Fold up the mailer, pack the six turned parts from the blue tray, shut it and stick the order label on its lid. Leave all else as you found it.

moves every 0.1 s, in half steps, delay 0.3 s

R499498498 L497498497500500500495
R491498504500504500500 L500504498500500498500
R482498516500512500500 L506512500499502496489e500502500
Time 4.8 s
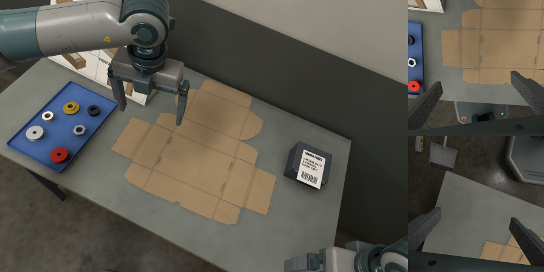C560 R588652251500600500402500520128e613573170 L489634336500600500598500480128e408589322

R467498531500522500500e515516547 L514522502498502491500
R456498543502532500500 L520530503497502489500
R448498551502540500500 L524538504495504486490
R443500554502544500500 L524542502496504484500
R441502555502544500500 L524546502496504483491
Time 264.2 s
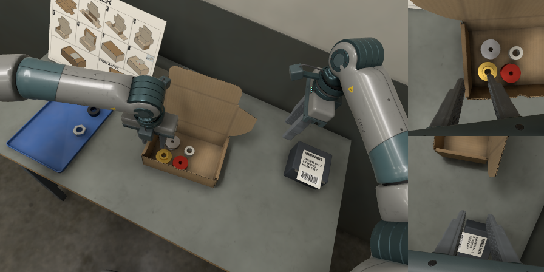C560 R580643338495600501526500596039e600596255 L486673338502599514599500486042e399603324

L425502518500456500500
L425502518500456500500
L423500518500456500500
L423500520500454500500e450496495
Re496502507 L416502520500454500500
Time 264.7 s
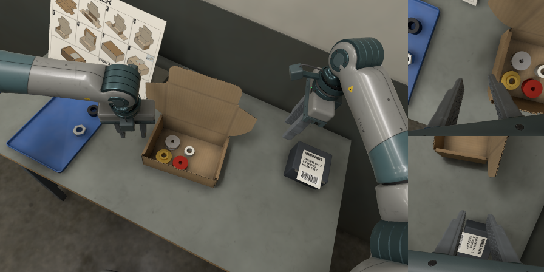C560 R580643338495600501526500596039e600596255 L471673343498599514599500516046e387603324

L412506523500456500505
L406512521500456500500
L401512522500456500500
L400516522500456500497
L400520522500456500500
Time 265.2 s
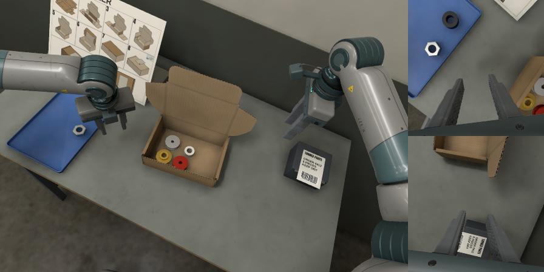C560 R580643338495600501526500596039e600596255 L456674347494599513589500545051e375603322

L405528525500460502500
L411536527500466502500
L424544524500474500500
L440546518500482500500
L461534509
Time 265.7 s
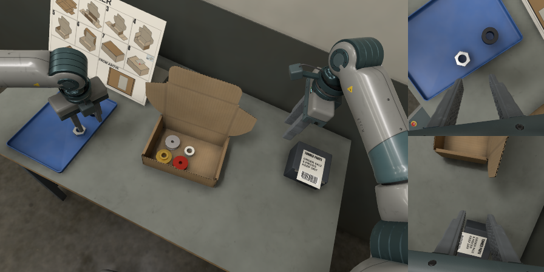C560 R580643338495600501526500596039e600596255 L437678352490599510573500569048e361606318

L479518503502494500500e492504498
Re494502507
hold
L499498498500500500500
hold
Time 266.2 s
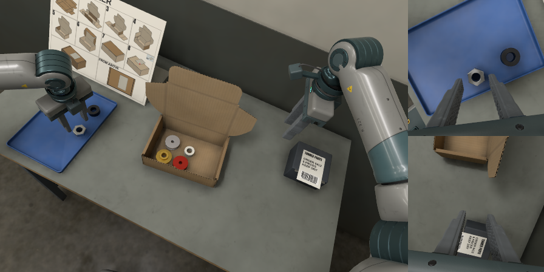C560 R580643338495600501526500596039e600597256 L427685355489599509565500576048e356609316

hold
L499506498
L499516498
L499530498
L499540498
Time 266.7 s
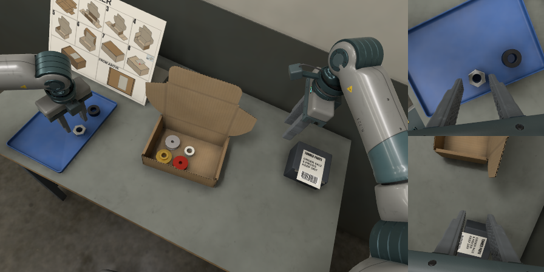C560 R580643338495600501526500596039e600596255 L427685355489599509565500576048e356608316

L500544498
L500544500
L499540498
L497534495
L499522496
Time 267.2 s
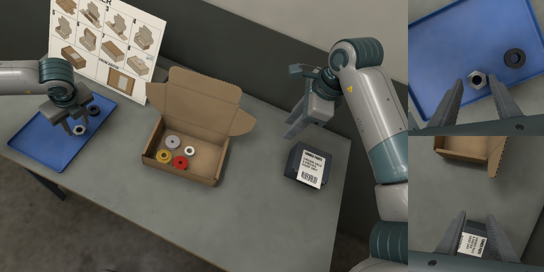C560 R580643338495600501526500596039e600596255 L427692355489599509565500576048e357612316

hold
hold
L499500498500500500480
hold
hold
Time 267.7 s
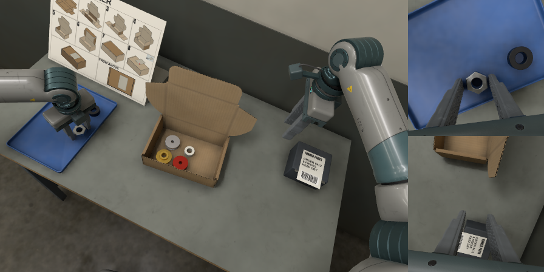C560 R580643338495600501526500596039e600596255 L427697354489599509565500576048e357615316

hold
hold
hold
L498500500498500500490
hold
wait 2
